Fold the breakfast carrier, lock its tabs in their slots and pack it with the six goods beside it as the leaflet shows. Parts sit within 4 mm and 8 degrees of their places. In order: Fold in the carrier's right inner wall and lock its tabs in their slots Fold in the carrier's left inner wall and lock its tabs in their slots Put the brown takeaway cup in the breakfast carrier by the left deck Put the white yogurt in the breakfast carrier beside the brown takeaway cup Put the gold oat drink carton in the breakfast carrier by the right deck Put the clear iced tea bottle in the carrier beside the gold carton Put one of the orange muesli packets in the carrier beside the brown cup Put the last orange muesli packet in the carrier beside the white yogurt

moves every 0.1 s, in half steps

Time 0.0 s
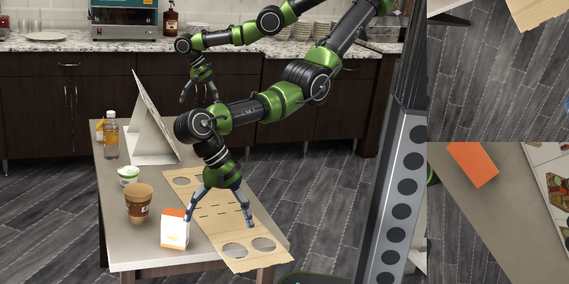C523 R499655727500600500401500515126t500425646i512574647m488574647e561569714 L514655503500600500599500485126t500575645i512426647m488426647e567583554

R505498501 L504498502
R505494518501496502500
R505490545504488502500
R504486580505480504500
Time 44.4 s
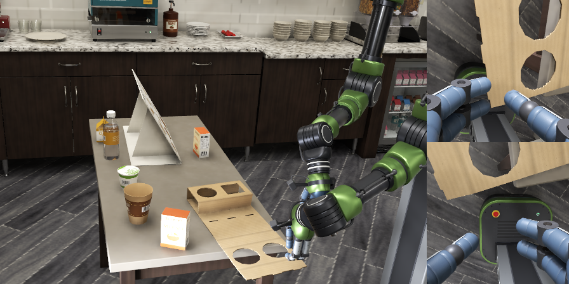C523 R581679546499600505481495598036t500472646i512526647m488526646e628606630 L564685518494594533481466592013t500515645i512485647m488486646e637607529

B502504499
B514503500
B528505500
B537507500
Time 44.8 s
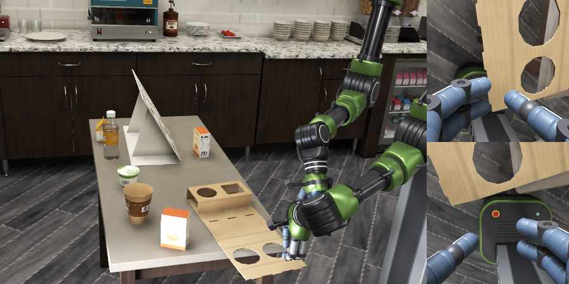C523 R579679545499600505482495598036t500472646i512526647m488526646e622606627 L561684517493594533482466592013t500515645i512485647m488486646e631607526

B538508500
B532507500
B519505500
hold
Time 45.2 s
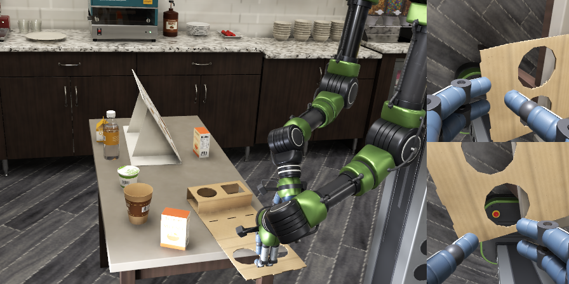C523 R560680539501600505481495598036t500472646i512526647m488526646e609606623 L542686511495594534481466592013t500515645i512485647m488486646e618607522

hold
hold
hold
hold
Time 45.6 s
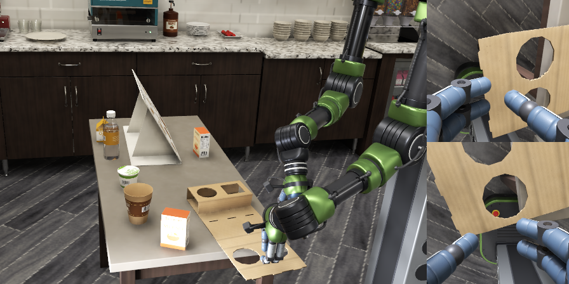C523 R564679541499600505481495598036t500472646i512526647m488526646e610606624 L547684513493594533482466592013t500515645i512485647m488486646e619607523

hold
hold
hold
hold
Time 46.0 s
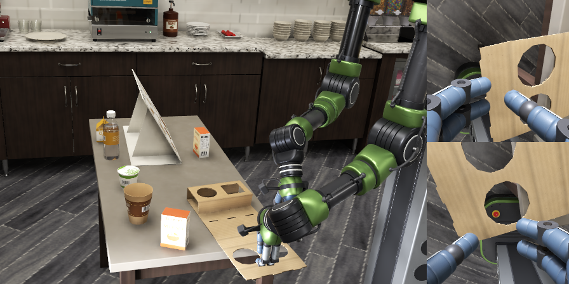C523 R562680539500600505482495598036t500472646i512526647m488526646e609606623 L544685512494594533481466592013t500515645i512485647m488486646e618607522

hold
hold
hold
hold
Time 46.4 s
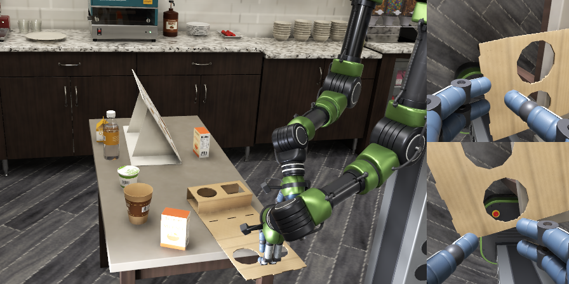C523 R563679540499600505481495598036t500472646i512526647m488526646e609606623 L545685512494594533482466592013t500515645i512485647m488486646e618607522

Lt500503501i500499500m500498501
L504498502t500516505i500486504m500485505
Lt500534506i500464505m500467505
Lt500547502i500453502m500450501
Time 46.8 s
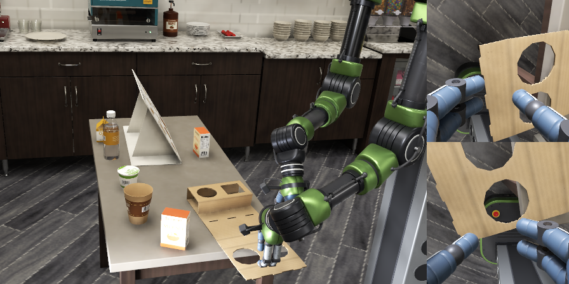C523 R562679540500600505481495598036t500472646i512526647m488526646e609606623 L545685512494594533482466592039t500529650i512472651m488473651e618607523

Lt500543496i500455496m500454496
Lt500531494i500470494m500468494
hold
Lt500507498
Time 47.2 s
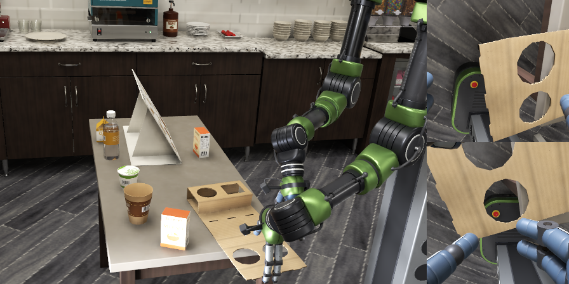C523 R562679540500600505481495598036t500472646i512526647m488526646e609606623 L545685512494594533482466592126t500573646i512428647m488428647e618607522

hold
R499498514497498499500t500508500i500492500m500493500 L507504517492496498500t500493500i500507500m500507500
R490498543493496500500t500503500i500498500m500499500 L519516549478486494500t500488500i500512500m500512500
R477496577486494496500t500512497i500491498m500491498 L530526580466476489500m500512500
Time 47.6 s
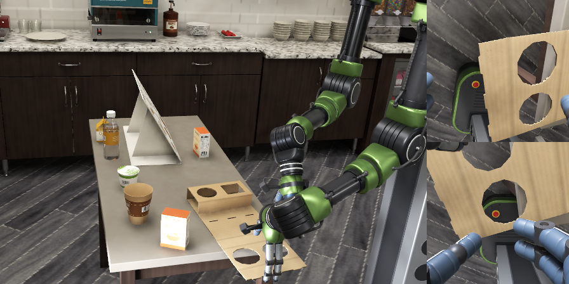C523 R562679542500600504480496598028t500477646i512522647m488522646e610606625 L546686514494596529479471593119t500569646i512433647m488433647e621608525

R466496614481492495500t500505500i500495500m500496500 L539530600459472489500t500490499i500510499m500511499
R459494634478490494500 L534524589463474491500t500490500i500510500m500511500
R456494645475488493500t500502501i500497501m500498501 L524514558475484496500t500489500i500511500m500512500
R452494645475486493500i500496500m500496500 Lt500489500i500512500m500512500
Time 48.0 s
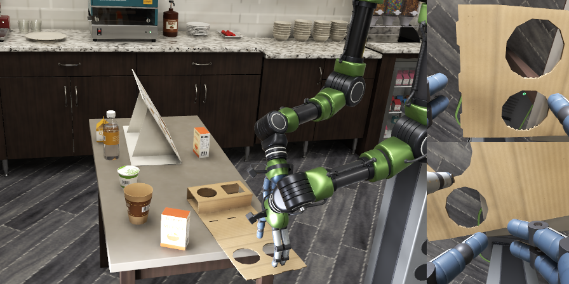C523 R555678562503600491475509596019t500482645i512518647m488519646e616608636 L551691528498600507464492593093t500556646i512446647m488446647e636608531

R451494643475486493500t500503499i500497499m500498499 Lt500489500i500511499m500512497
R450494642475488493500t500513495i500490496m500490497 Lt500489496i500511494m500512492
R451496643477488492500t500502500i500499500m500499500 Lt500489491i500512489m500513486
R455494639478488494500t500507497i500494498m500494498 Lt500488485i500512485m500510487
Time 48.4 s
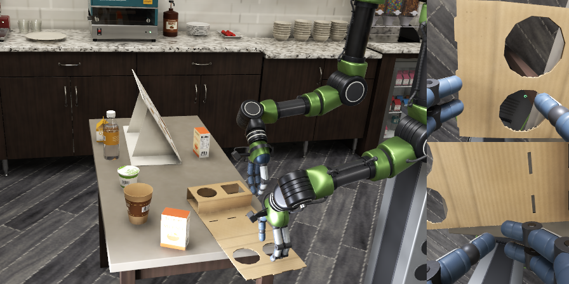C523 R546677586509597477469525592004t500490643i512511644m488512645e617608638 L551691529498600506463494593064t500542643i512461642m488463639e637607532

R461494621481488495500t500494503i500504502m500502502 Lt500490487i500504493m500504493
R472496592486492496500 Lt500496493i500503493m500502496
R484498553m500503502 Lt500499500i500500499m500501499
Lt500496500i500505498m500504498
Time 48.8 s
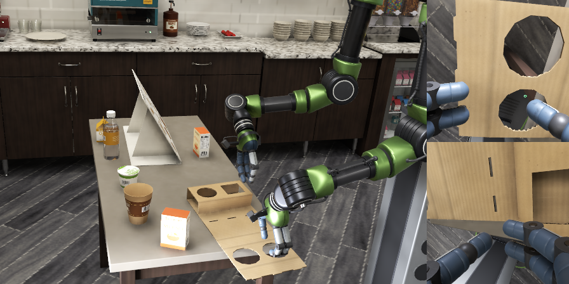C523 R541677603512594467465535587011t500485645i512514646m488514646e611607639 L551691529498600506463494593049t500534631i512467632m488468631e637607532

Lt500498499i500501500m500501500
Lt500495497i500503499m500502499
Lt500501498i500499499m500499500
hold
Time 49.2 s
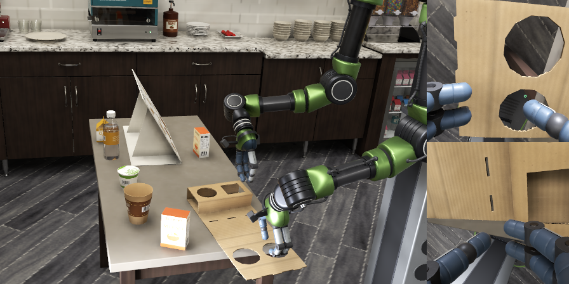C523 R541677603513594468465534587012t500485646i512514646m488514647e611607639 L551691529498600506463494593043t500530630i512470631m488470630e637607532

hold
hold
hold
hold
R502522496500498500500 L508512486515498505500
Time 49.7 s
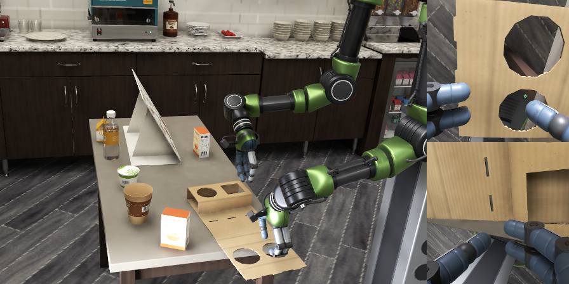C523 R541677604513594468465534587012t500485646i512514646m488514647e611607639 L551691529498600506463494593047t500532629i512468631m488469630e637607532

R504544495 L515524470529498511500
R506556494 L519536461541498516500
R504552495 L519542461542498517500
R503542498500500500500 L514548471531498514500
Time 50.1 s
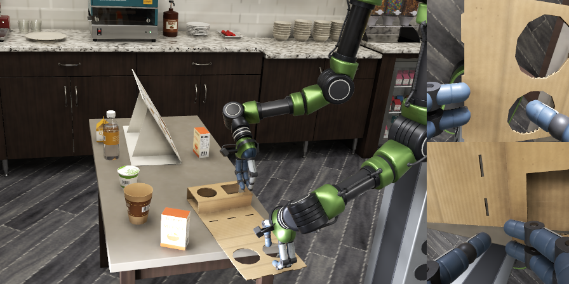C523 R541685603513594468464535587012t500485646i512514646m488514647e608607639 L554696524490596526464473589047t500532629i512468631m488469630e632608531

R501534502 L509552483518500508500
R500530504 L505552493
R500524507 L503546498
R500522504 L502530499
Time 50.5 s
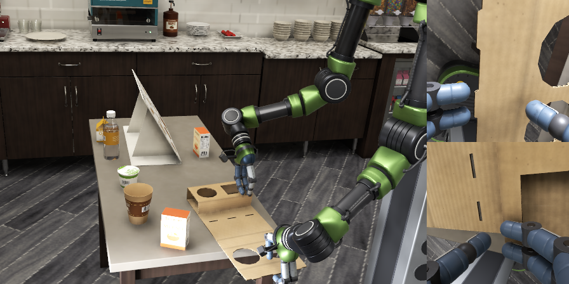C523 R541689603513594468464535587008t500485646i512510644m488510644e606607639 L555705522487593534465464586047t500532629i512468631m488469630e625608527

R503518501i500506503m500506503
Ri500508504m500509504
Ri500511505m500511505
Ri500512506m500513506
Ri500514506m500515506
Ri500515507m500516507
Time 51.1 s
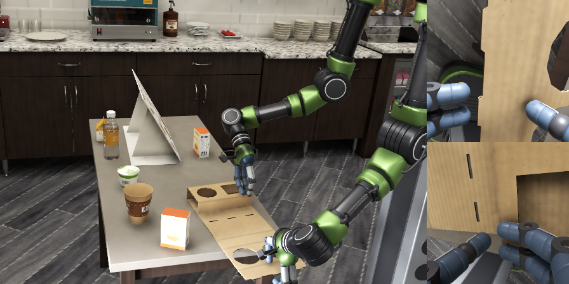C523 R541689604513594468464534587006t500485646i512508643m488508643e605607639 L555707522487593533465464587047t500532629i512468631m488469630e624608526

Ri500516507m500517507
Ri500517507m500519507 L497500499
Ri500518507m500520507
Ri500519507m500521507
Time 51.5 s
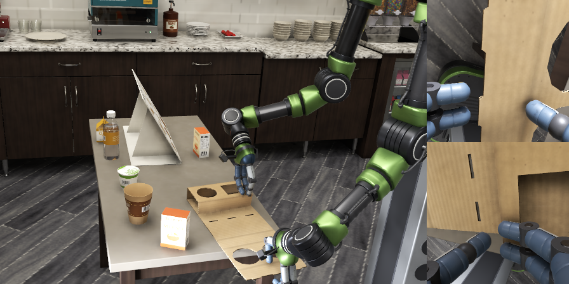C523 R541689604513594468464534587007t500485646i512509644m488509644e605607639 L555707522487593533465464587047t500532629i512468631m488469630e624608526

Ri500521507m500522507
Ri500521507m500523507
Ri500522507m500524507
Ri500523507m500525507
Ri500524507m500526506 L496500509
Ri500525506m500527506 L489502525
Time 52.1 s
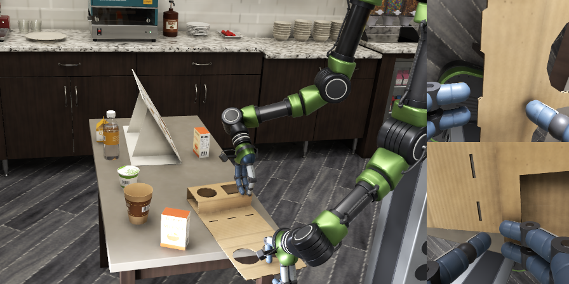C523 R541689603513594468464535587008t500485646i512510645m488510645e605607639 L554707523487593533465464587047t500532629i512468631m488469630e624608526

Ri500526506m500527506 L486500536496500500500
Ri500526506m500528506 L486498540489498497500
Ri500527506m500528506 L488494532476500491500
Ri500527506m500529506 L494492522463500484500
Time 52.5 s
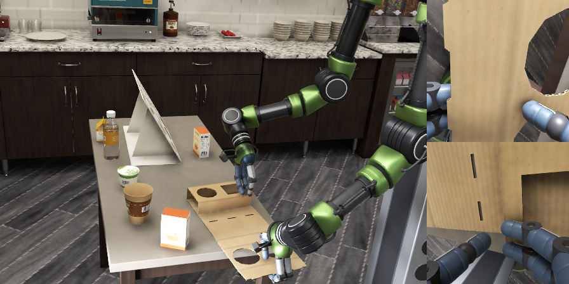C523 R541689603513594468464535587010t500485646i512512646m488511646e605607639 L552707528490596525464473589045t500530628i512468631m488469631e627608528

Ri500528506m500529506 L496490516454500480500
Rm500530506 L495488512449500479500t500503502i500501500
Ri500528506 L495488512446500478500
Ri500529506m500531506 L495488515444500479500t500505503
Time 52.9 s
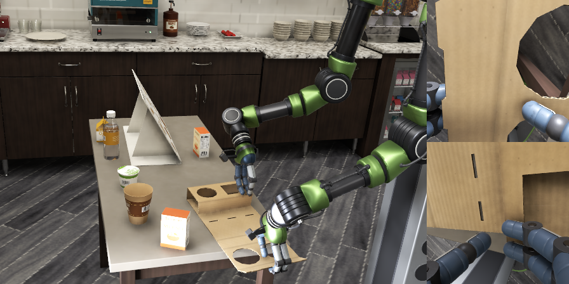C523 R541688603513594468464535587010t500485646i512512646m488512646e605607639 L552704528502600497462504593045t500529628i512467631m488467631e631608530

L491486521448500481500i500503499
Ri500529506m500531506 L486486529456500484500t500507504m500502499
Ri500530506m500532506 L484486537476500491500t500509504
L483490542501500502500i500504498m500503498
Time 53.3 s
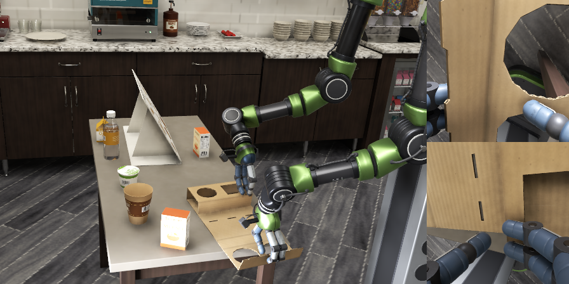C523 R541688603513594468464535587011t500485646i512513646m488512646e605607639 L551702532509597476464525590048t500532630i512466631m488466631e630608529

Ri500530506m500533505 L485492538521500509500t500508503m500504498
Ri500531506 L490496527532500512500t500503501i500503499m500503499
L497494506535500512500t500495498i500504500m500504500
Ri500531506m500534505 L504490486533500513500t500490497i500505500m500505500
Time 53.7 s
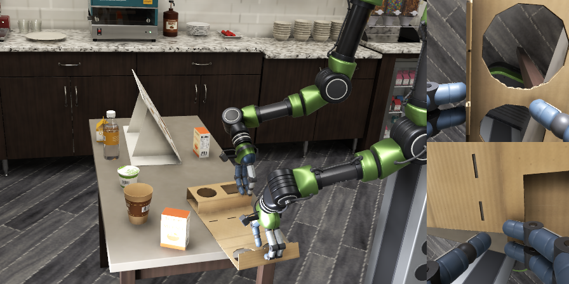C523 R541688603513594468464535587011t500485646i512513646m488513646e605607639 L550701536503600493463507592050t500534631i512467631m488467631e632608529

Ri500531506 L504476484528500512500t500489496i500507499m500507499
Ri500532506 L501460495t500493497i500505499m500505499
Rm500534505 L493444516t500504501i500500499m500499500
L485434534i500498500
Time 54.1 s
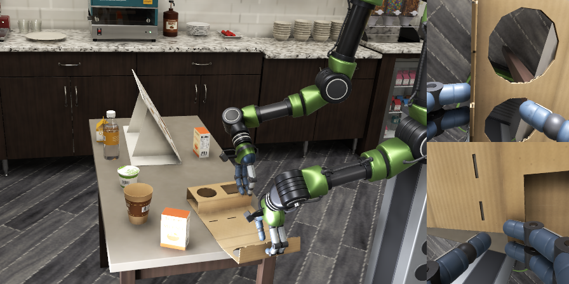C523 R541688603513594468464535587012t500485646i512514646m488514646e605607639 L550694535498600503462497593042t500529629i512469631m488469631e636608530

Rm500535506 L479430549t500506502i500498500
Ri500532506 L475430561t500502500
L469434571m500501499
Rm500535505 L464442583m500502499
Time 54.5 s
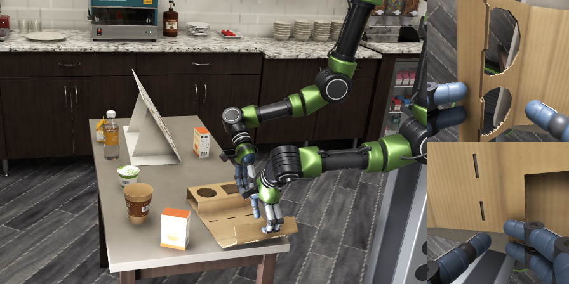C523 R541688603513594468464535587012t500485646i512514646m488514646e605607639 L547683543498600503462497593049t500532630i512466631m488466631e637607529

Rm500535505 L460454592i500503499m500503499
L457472598m500503499
L458490600i500504499m500504499
L459506597505500501500
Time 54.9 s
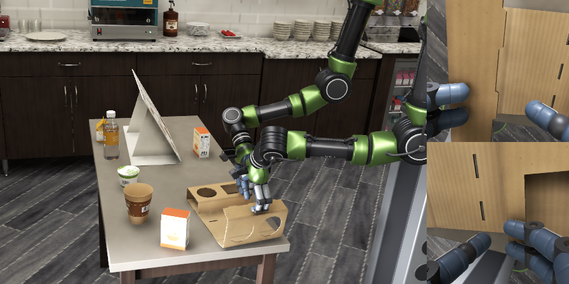C523 R541688603513594468464535587012t500485646i512514646m488514646e605607639 L539677560499600502462497593047t500532629i512468630m488468630e631608528

L460516592508500502500i500503500
L464520583511500503500m500502501
Ri500532505 L468496564512500505500i500501501m500501501
L474450540515500505500m500500501
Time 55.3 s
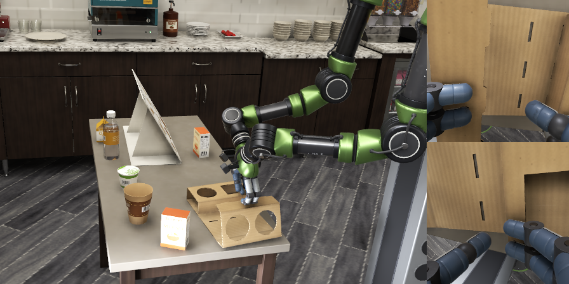C523 R541688603513594468464535587012t500485646i512514646m488514646e606607639 L534678573497600508463491592045t500532629i512470630m488470630e623608530

L482410513518500508500i500499501
L487388489521500509500i500498500
L496398456521500509500m500499500
R501526506502500499500i500533505 L504422419520500507500i500499500
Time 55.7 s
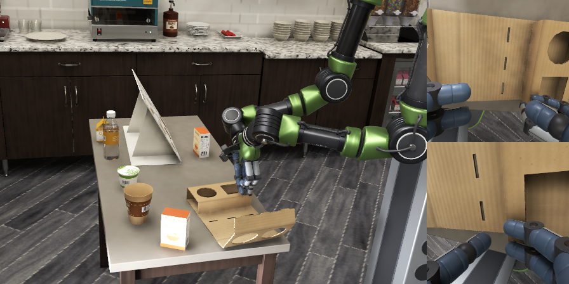C523 R541688603513594468464535587012t500485646i512514646m488514646e605607639 L532662572492598518463480591046t500532629i512469631m488470631e627608529

L515452390517500506500
L522476372517500506500m500499500
L526490368516500507500
Rm500536505 L525496366516500507500
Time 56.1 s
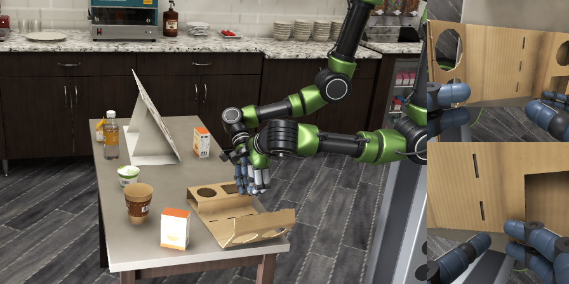C523 R541688603513594468464535587012t500485646i512514646m488514646e605607639 L536656549487594530464467587046t500532629i512469631m488469631e633608529

L527496365515500505500
L527496365515500505500
L522496389512500505500
L514500432
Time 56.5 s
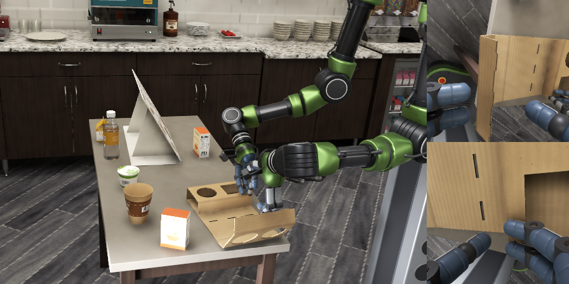C523 R541688603513594468464535587012t500485646i512514646m488514646e605607639 L540655528483591539466458584046t500532629i512469631m488469631e632608531

hold
L499502494
hold
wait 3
L496500505
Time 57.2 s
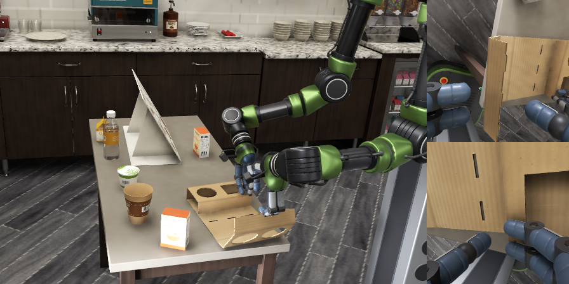C523 R541688603513594468464535587012t500485646i512514646m488514646e605607639 L541655526484591539466458584046t500532629i512469631m488469631e631608531

L494502506
hold
hold
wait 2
Lt500504504i500496504m500496504
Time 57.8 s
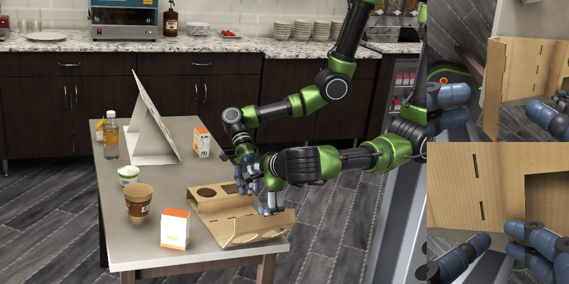C523 R541688603513594468464535587012t500485646i512514646m488514646e605607639 L541655526484591539466458584046t500532629i512469631m488469631e631608531

Lt500516513i500485512m500485512
Lt500531516i500470516m500469516
Ri500533505 Lt500535512i500468512m500467512
Li500473505m500473505
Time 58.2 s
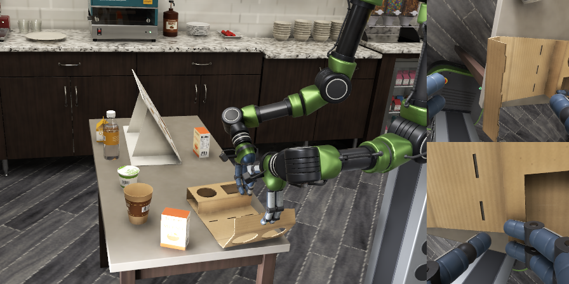C523 R541688603513594468464535587012t500485646i512514646m488514646e605607639 L541655526484591539466458584102t500560645i512441646m488441646e631608531

Lt500511501
Lt500506500i500493500m500493500
Lm500498500
Lt500500499i500502500m500502500
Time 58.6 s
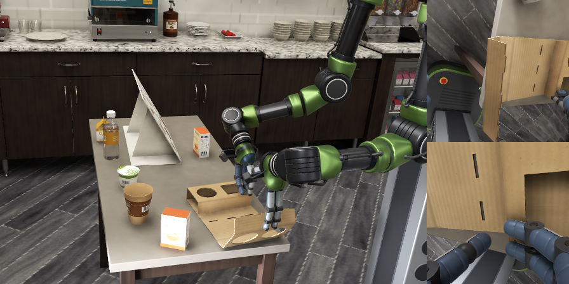C523 R541688603513594468464535587012t500485646i512514646m488514646e605607639 L541655526484591539466458584126t500574646i512426647m488426647e631608531

L499514498505500501500t500489500i500512500m500512500
L502532492509500504500
L506556483515498505500t500489499i500510499m500510499
L509574476520498507500t500490499i500510499m500510499
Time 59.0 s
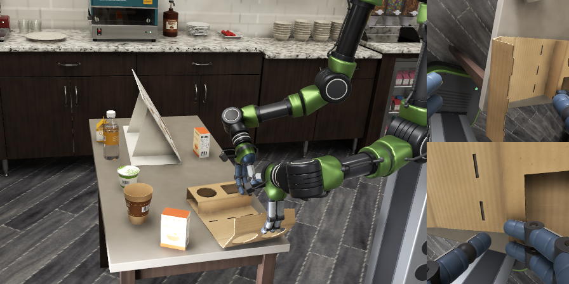C523 R541688603513594468464535587012t500485646i512514646m488514646e605607639 L541661524482588544466452581105t500562646i512439647m488439647e630608530

L513584474523498508500t500490500i500511500m500511500
L512586477524498509500t500488500i500512500m500512500
Rm500536505 L504578491521498509500t500488500i500512500m500512500
L496566509518500508500t500489500i500512500m500512500
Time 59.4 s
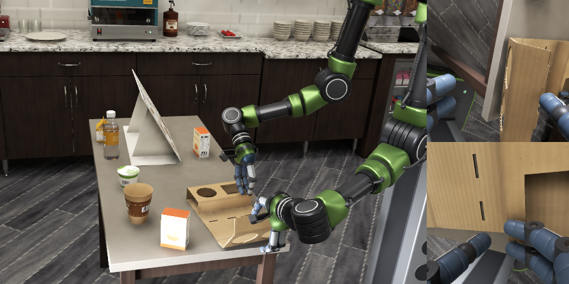C523 R541688603513594468464535587012t500485646i512514646m488514646e605607639 L543675521476579556469439573078t500548646i512453647m488453647e625608527

L489546525t500489500i500512500m500512500
L483526535506500503500t500488500i500512500m500512500
L481508543t500496500i500502500m500502500
L479498549503500501500t500489498i500509499m500509499
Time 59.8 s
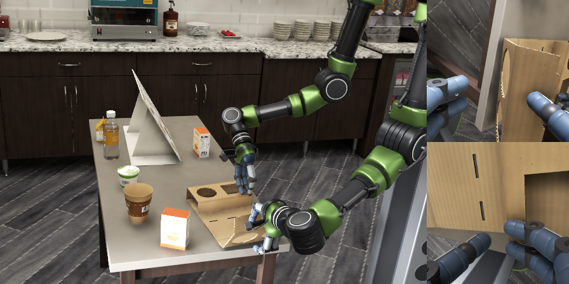C523 R541688603513594468464535587012t500485646i512514646m488514646e605607639 L541679527475576560470435570057t500537646i512463647m488463647e622608525

L477492552504500502500t500495500i500505500m500505500
L474490556505500501500t500489498i500509499m500509499
L473492562506500503500t500479494i500517496m500517496
L473496566508500502500t500502500i500499500m500500501
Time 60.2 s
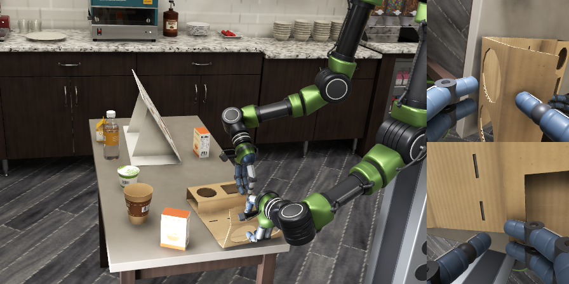C523 R541688603513594468464535587012t500485646i512514646m488514646e605607639 L537677536474574562471433568028t500521642i512476645m488476645e623608526

L471502570509498504500t500508502i500496501m500496501
L469508571509498504500t500516504
L470516568509500504500t500511503
L471522567506500503500t500507501
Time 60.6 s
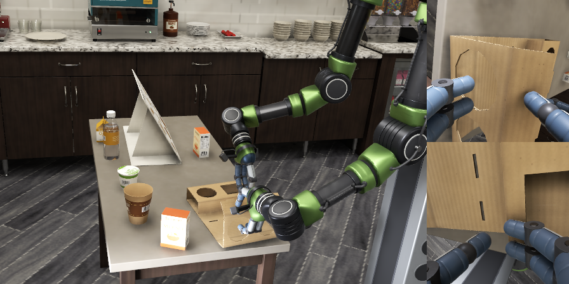C523 R541688603513594468464535587012t500485646i512514646m488514646e605607639 L532679548473570566473429565049t500536646i512469646m488469646e621608526

L473528562506500503500t500504501
L474530559506500503500
L477534552508500502500t500499500
L478536547506500503500
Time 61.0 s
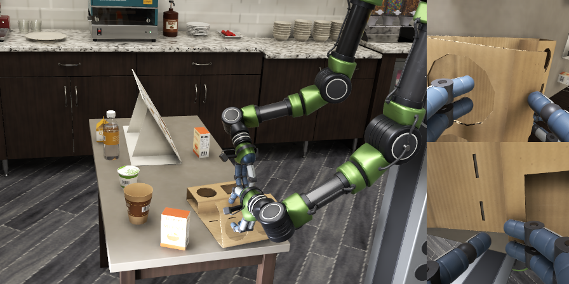C523 R541688603513594468464535587012t500485646i512514646m488514646e605607639 L528683557471567569474425561052t500538646i512469646m488469646e615607525

L482534540506500503500t500497499
L485528534t500496499
L490520522503500501500
Lt500496500
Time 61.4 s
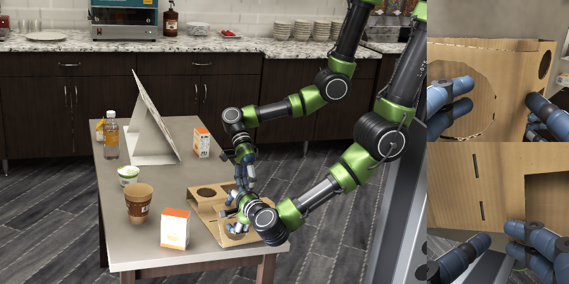C523 R541688603513594468464535587012t500485646i512514646m488514646e605607639 L526688562470564571475423559049t500535646i512469646m488469646e608606525

hold
L498502504t500496500
hold
hold
